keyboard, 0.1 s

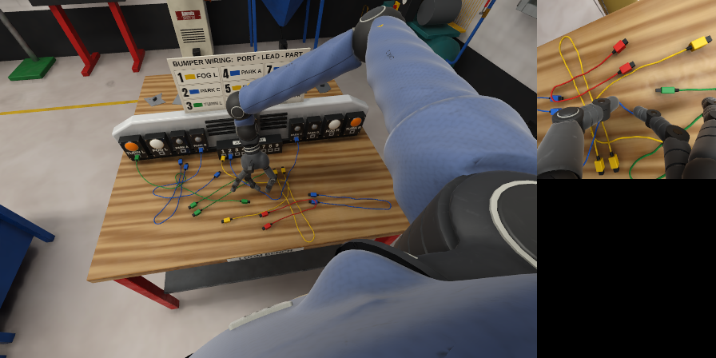R -28 811 562, 18 93 -33, -96 24 14, 73, tips 0 -24 176, 15 121 159, -15 23 178. Base. Head -30 53. Camera 1752, 0 80 60, 100 0 0

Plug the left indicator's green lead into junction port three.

> d3 f4 q2 l1 z2 index 0 2 -1
